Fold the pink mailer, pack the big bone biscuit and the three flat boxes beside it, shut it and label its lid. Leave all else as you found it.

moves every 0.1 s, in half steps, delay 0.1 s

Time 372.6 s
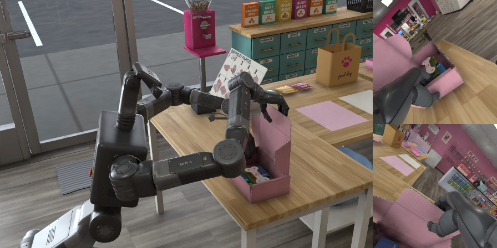C526 R575674612523597508590476536024t515526624i521566625m504564625r488564622l473564609e527668530 L545731633503599490465510593004t516459623i521440624m504440624r487439621l472439609e473684704

Rt500505500i500496500m500495500r500495500l500496500
Rt500505500i500496500m500495500r500495500l500496500
Rt500505500i500496500m500495500r500495500l500496500
Rt500505500i500496500m500495500r500495500l500495500
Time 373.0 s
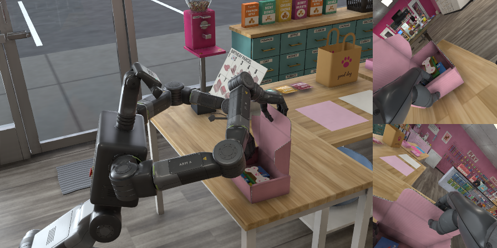C526 R575674612523597508590476536012t515532625i521561625m504557625r488558622l473559609e527668530 L545731633503599490465510593004t516459623i521440624m504440624r487439621l472439609e473684704

Rt500505500i500496500m500495500r500495500l500495500
Rt500505500i500495500m500496500r500496500
Rt500501500i500495500l500501500
Ri500495500m500499499r500500499
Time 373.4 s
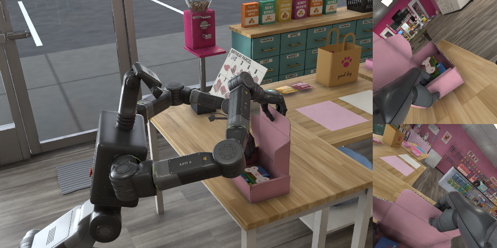C526 R575673612523597508590476536003t515536625i521557625m504552626r488553622l472555609e527668530 L545731633503599491465510593004t516459623i521440624m504440624r487439621l472439609e473684704

Rt500505499i500498500m500498499r500499499l501499500
Rt501516495i500495498m501496498r500498499l500499500
Rt503528489i499490495m501492497
Rt504536482i499485492m501489494r501495498l500497499
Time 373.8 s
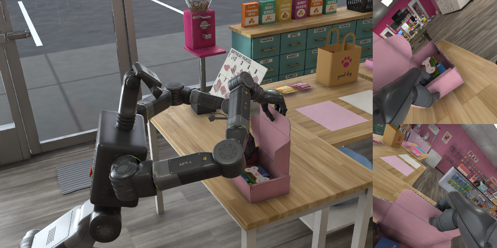C526 R575673612523597508590476536000t515537625i521552625m504552626r487553622l472555610e527668530 L545731633503599490465510593004t516459623i521440624m504440624r487439621l472439609e473684704

Rt504534483r501494497l501497499
R497498497504502494500m501488494
R494498496506502487500l501497499
R492498494508502480500m502489494r501495498
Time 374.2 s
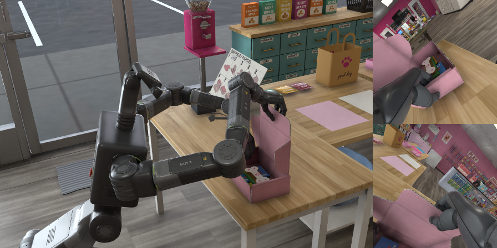C526 R575674612524597508590475536000t515539625i522551624m503551626r487552621l472555609e527669530 L545731633503599490465510593004t516459623i521440624m504440624r487439621l472439609e473684704

R489500493510500475500
R489500493512500475500
R487500494512502475500
R487502494512502473500 Lt502479491l501503499
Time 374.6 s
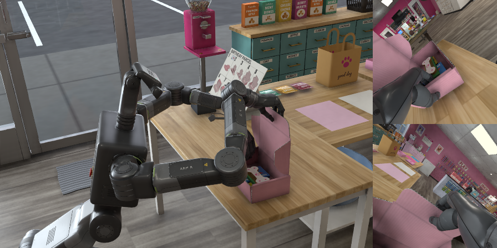C526 R574674612539591515584459534000t515539625i523551624m504551626r488553622l472555609e528673524 L545731633503599491465510593004t516459623i521440624m504440624r487439621l472439609e473684704

R485502493512502473500
R485502493512502473500
R485502494512502473500e499520479
R485504494512502473500
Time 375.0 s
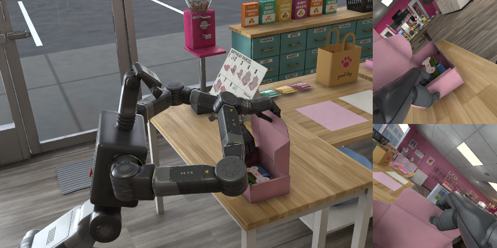C526 R572674611555581521575441530000t515539625i523551624m504551626r488553622l472556610e528678519 L545731633503599490465510593004t515459624i521440624m504440624r487439621l472439609e473684704

R483504493512502473500t505534483l502495498
R482506491512502473500
R483506493512502473500
R485508493512502473500 L499496496
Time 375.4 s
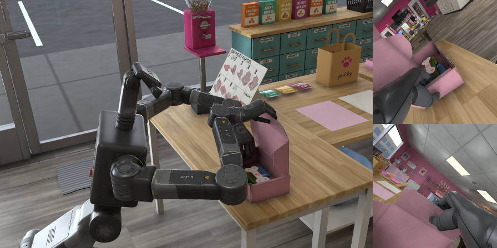C526 R569675610569567527562426526000t515539625i523551624m504551626r488553622l473557610e528683514 L545731633503599491465510593004t515459624i521440624m504440624r487439621l472439609e473684704

R485508494512502473500
R487508494512504475500e498528494
R490508495511504477500
R492508496510502480500
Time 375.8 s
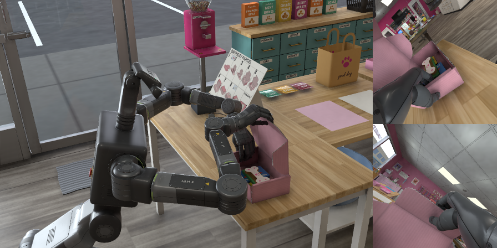C526 R567676609580552531548414520000t515539625i523551624m504551626r488553622l473557610e527689512 L545731633503600491465510593004t515459624i521440624m504440624r487440621l472440609e473684704

R495506498507502485500
R497504499505502490500
hold
hold
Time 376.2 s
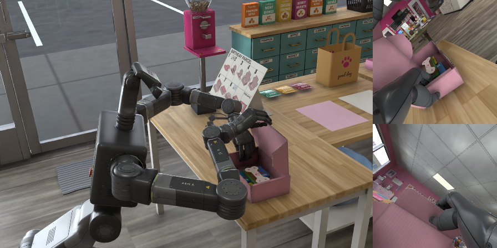C526 R566677609585541533538409516000t515539625i523551624m504551626r488553622l473557610e527692511 L545731633503600491465510593004t515459624i521440624m504440624r487440621l472440609e473684704

hold
hold
R499502498503502497500
R497504499504502494500
R497506499506502492500
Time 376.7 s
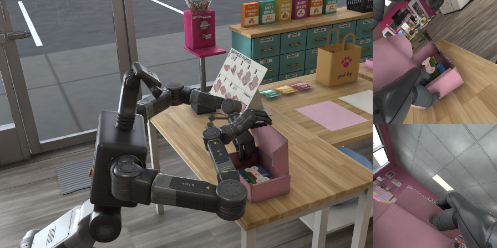C526 R565677609586539534536408516000t515539625i523551624m504551626r488553622l473557610e527693511 L545731633503600491465510593004t515459624i521440624m504440624r487440621l472440609e473684704

R497508497507502489500
R497512497506502487500
R497514499506502487500 Lm501507496r500501500l500502500
R497516499507502489500i497485493m501488493r501493497l503495498
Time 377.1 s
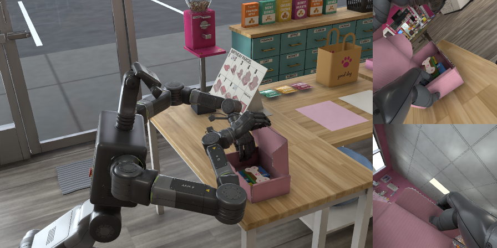C526 R565678608588531535529405513000t515540624i523552625m504552626r488553622l473557609e526696510 L545731633503600491465510593004t515459624i521440624m504440624r487440621l472440609e473684704

R499518498507502489500e499518504
R499522498507502489500
R502524499507502489500t505532484i496484492m501487493l501498499
R503526501505502490500
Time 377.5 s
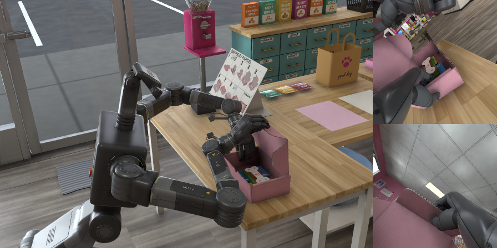C526 R564680608591522535520402508000t516540624i524552625m504552626r488553622l474555609e526699510 L545731633503599491465510593004t515459624i521440624m505440624r487439622l472440609e473684704

R505526502503502490500 Lr500502500l501503499
R506524500504500494500i503488495l498502501
R504520501503500497500
R504516501 Lr500503499
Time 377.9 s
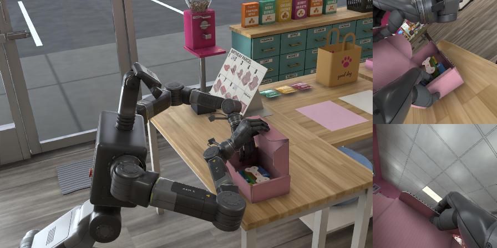C526 R564683608592514536513401506000t515540624i518552624m504552626r488552622l474555609e525703511 L545731633503600491465510593004t515459624i521440624m505440623r487440622l472440609e473684704

Ri500486493m501486492l500499500
hold
hold
hold
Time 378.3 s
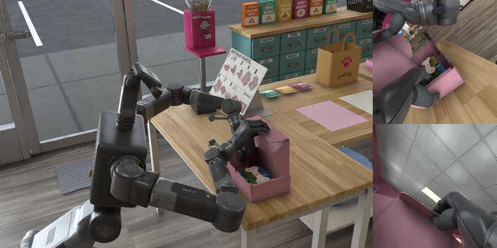C526 R565684608593513536511401505000t515540624i519552624m502552626r488552621l473555609e525704511 L545731633503600491465510593004t515459624i521440624m505440623r487440622l472440609e473684704

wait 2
Lt501489496i500505499m500503499r500501500l500501500
Lt500500499i500501500m500501500r500501500l500499500
Lt500501500i500499500m500499500r500499500
Lt500501500i500498500m500498500r500498500l500498500
Rt504532484i501487494m503485492l500499500 Lt500501500i500497500m500497500r500497500l500497500
Lt500502500i500497500m500497500r500496500l500497500
Lt500513500i500491501m500491501r500491500l500491500
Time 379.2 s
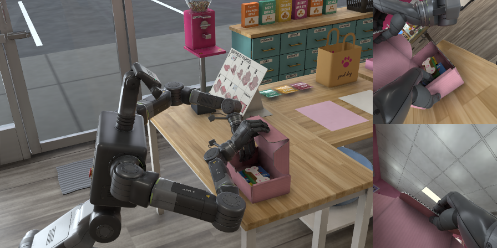C526 R565684608593513535511401505000t515540624i521552624m504552626r488552621l473554609e525704511 L545731633504599490465510593010t515463624i522437625m505437624r487438622l472437609e473684704

Lt500520500i500485501m500485501r501488500l499486500
Lt500519500i500485501m500485501r501487500l500487500
Li499491500m500491500l500490500
Li499498500m500498500
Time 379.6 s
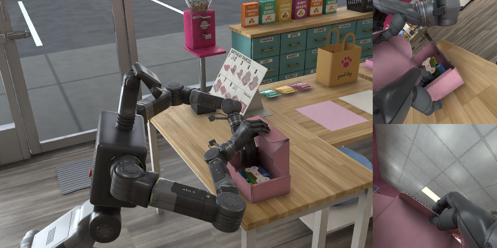C526 R565684608593513535512401505000t516540624i522552624m505552626r488552621l473554609e525704511 L545731633504599490465510593044t515482624i522422626m504422625r488424622l472423609e473684704

Lt500501500
L497484499
L496458499i500501500
L494436500
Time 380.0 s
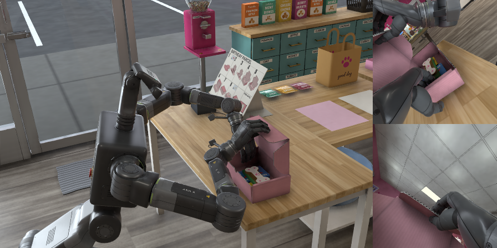C526 R565684608593513535512401505000t516540624i522552624m505552626r488552621l473554609e525704511 L545729633503599490465510593047t515484624i521422626m504422625r488422622l472420609e473684704

L492428503
L488438515497500499500
L483458537493498498500e467490520
L477476563490498497500
